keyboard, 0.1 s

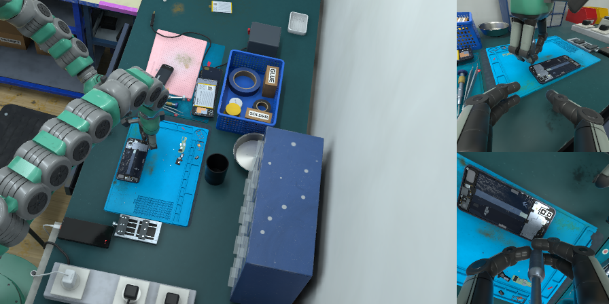R -63 1491 966, -1 100 0, -34 0 94, 1, tips 0 -10 129, 12 6 131, -12 10 131. L -158 1479 1041, 66 52 -55, -64 0 -77, 40, tips 0 29 145, 12 -28 146, -12 -28 147. Camera 1531, 11 84 53, 99 -13 0

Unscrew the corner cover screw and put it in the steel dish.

R> d1 w1 q8 x1
